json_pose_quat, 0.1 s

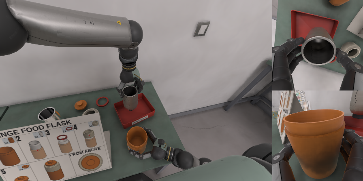R 328 -77 63, 61 79 -8, 79 -61 0, 94, tips 0 -58 145, 23 53 146, 0 54 146, -23 54 146. L 523 -91 228, 0 0 -100, -34 94 0, 77, tips 0 50 145, 23 -39 146, 0 -45 147, -23 -39 147. Base. Camera 131 -22 657, 66 -17 -73, -25 -97 0
{"right": {"position": [0.328, -0.077, 0.063], "rotation": [0.299, -0.661, -0.324, -0.607], "gripper": 0.094, "thumb": [0.000, -0.058, 0.145], "index": [0.023, 0.053, 0.146], "middle": [0.000, 0.054, 0.146], "ring": [-0.023, 0.054, 0.146]}, "left": {"position": [0.523, -0.091, 0.228], "rotation": [0.001, 0.172, -0.985, -0.001], "gripper": 0.077, "thumb": [0.000, 0.050, 0.145], "index": [0.023, -0.039, 0.146], "middle": [0.000, -0.045, 0.147], "ring": [-0.023, -0.039, 0.147]}, "base": [0.000, 0.000, 0.000]}

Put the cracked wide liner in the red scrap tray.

{"right": {"position": [0.328, -0.077, 0.064], "gripper": 0.079, "thumb": [0.000, -0.021, 0.143], "index": [0.023, 0.036, 0.146], "middle": [0.000, 0.034, 0.147], "ring": [-0.023, 0.036, 0.146]}, "left": {"position": [0.523, -0.092, 0.206], "gripper": 0.063, "thumb": [0.000, 0.032, 0.144], "index": [0.023, -0.032, 0.145], "middle": [0.000, -0.030, 0.146], "ring": [-0.023, -0.029, 0.145]}}
